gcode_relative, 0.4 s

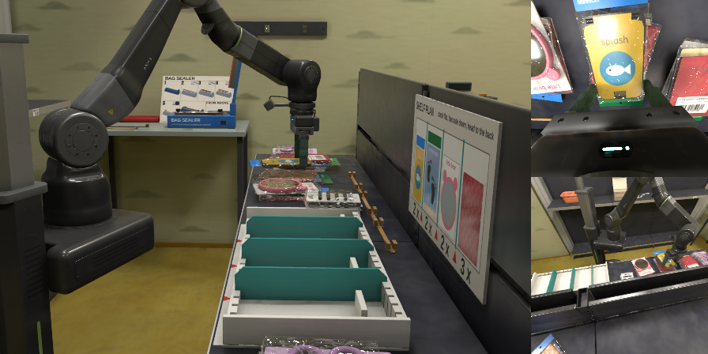R 532 -349 54, -1 0 -100, 88 47 0, 85. Base. Camera -909 -870 342, 90 39 -22, 40 -92 0

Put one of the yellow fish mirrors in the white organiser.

G91 G1 X-28.3 Y-3.1 Z23.6 A0.1 B-0.3 C-10.9 S79.3
